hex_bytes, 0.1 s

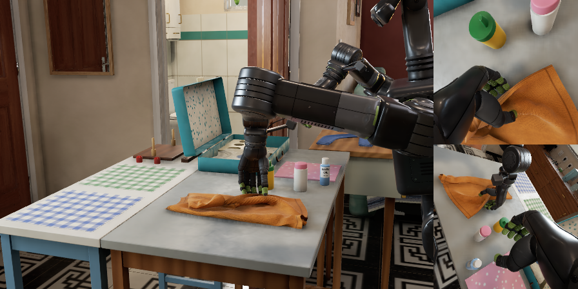R 298 260 1446, 0 100 -1, -95 -1 -33, 42, tips 15 18 125, 21 75 125, 4 75 125, -13 76 122, -28 78 109. L 120 430 1292, 9 86 -50, 16 -51 -85, 44, tips 15 -17 125, 21 -76 126, 4 -76 125, -13 -77 122, -28 -79 110. Base. Camera 460, 0 22 98, 100 2 0

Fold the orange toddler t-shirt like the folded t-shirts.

80080080080080080090180080080080080080080080080080080080080080080082183481B7EC7FC80182C800800800800800800800800800800800800800800800800800800
